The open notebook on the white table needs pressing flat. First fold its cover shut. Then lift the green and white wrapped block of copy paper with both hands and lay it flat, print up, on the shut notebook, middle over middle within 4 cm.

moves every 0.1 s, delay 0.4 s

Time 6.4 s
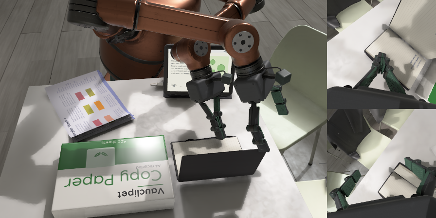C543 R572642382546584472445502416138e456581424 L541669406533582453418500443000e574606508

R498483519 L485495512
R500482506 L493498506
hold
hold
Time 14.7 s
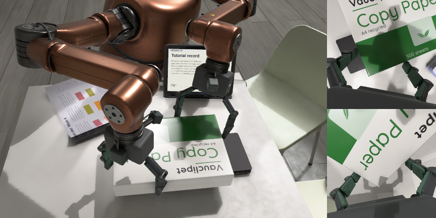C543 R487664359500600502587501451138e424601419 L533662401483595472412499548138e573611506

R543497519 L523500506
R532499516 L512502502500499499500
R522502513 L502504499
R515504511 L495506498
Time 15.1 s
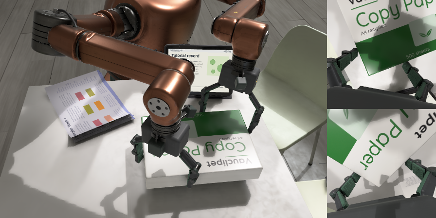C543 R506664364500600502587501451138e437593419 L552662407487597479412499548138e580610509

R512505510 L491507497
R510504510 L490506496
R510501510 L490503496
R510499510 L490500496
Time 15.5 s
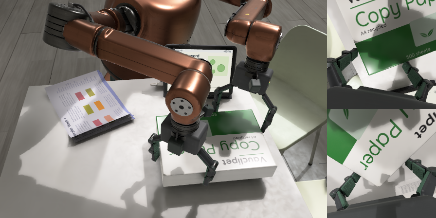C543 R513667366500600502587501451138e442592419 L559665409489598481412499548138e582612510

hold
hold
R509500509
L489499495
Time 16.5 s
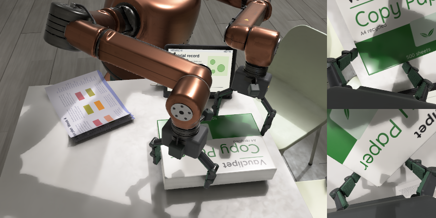C543 R514670366501600502587500451138e442592419 L559669410489597480412500548138e583614510

R491490493 L508490510
R490482492 L510482510
R491469493 L509469508
R493458494 L507457508
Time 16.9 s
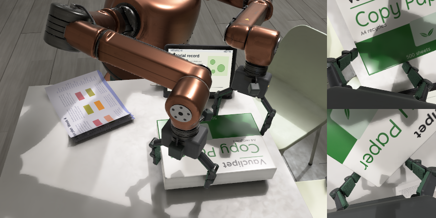C543 R513670366502600503588500452138e442592418 L559669411488597479412500548137e586614512

R494449496 L506448506
R496447497 L504447505
R497454498 L503455503e488475501
R499465499 L501466502
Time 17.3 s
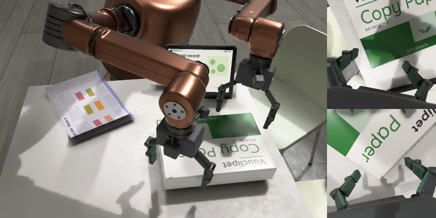C543 R510662363502600503588500453138e441591419 L562661413488597479412500547137e589610514

R500479501 L500479501
hold
R500496501
hold
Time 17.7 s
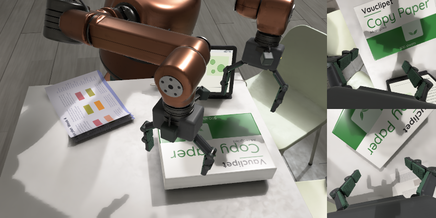C543 R509647362502600503588500453138e442588421 L563646414488597479412500547137e585602515

hold
hold
hold
hold
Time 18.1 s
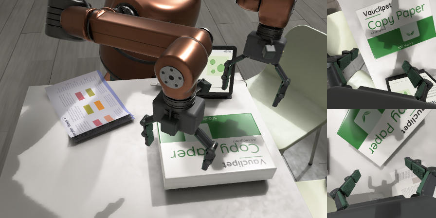C543 R509645362502600503588500453138e443588421 L563644414488597479412499547137e584600515

hold
hold
hold
hold
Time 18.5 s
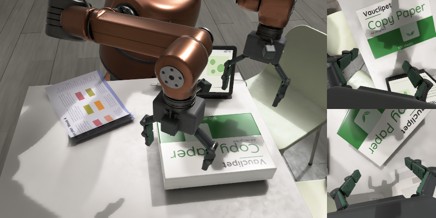C543 R509645362502600503588500453138e443588421 L563644414488597479412500547137e584600515

hold
hold
hold
hold
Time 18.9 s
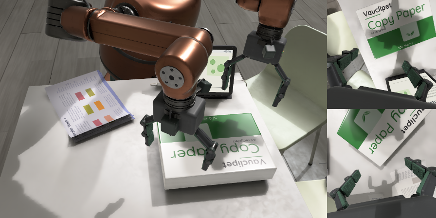C543 R509645362502600503588500453138e443588421 L563644414488597479412500547137e584600515

done
